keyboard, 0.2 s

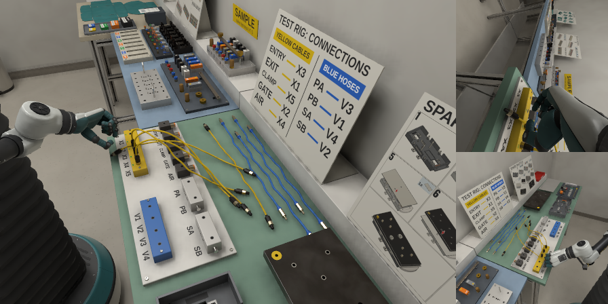R -329 571 740, 73 68 -2, 5 -2 100, 9, tips 18 30 106, 18 64 108, 6 43 74, -10 40 66, -21 39 60. Base. Camera 1480, 0 64 77, 100 0 0

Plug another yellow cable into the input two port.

> a6 f9 s2 k1 q3 j8
